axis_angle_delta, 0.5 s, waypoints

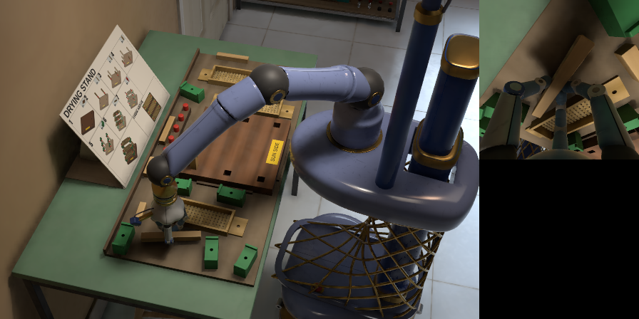R 441 443 39, 0 0 -100, 39 -92 0, 14, tips 0 -22 147, 7 9 142, -7 9 143. Base. Camera -87 1312 1420, 24 -63 -74, -93 -36 0

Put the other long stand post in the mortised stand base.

position: 0.0 -0.6 10.8; rotation: 0.74 0.07 0.67 17.1; gripper: 0.0; thumb: 0.0 1.8 -0.8; index: -0.9 -0.9 -0.7; middle: 0.9 -0.9 -0.7
base: 0.0 0.0 0.0
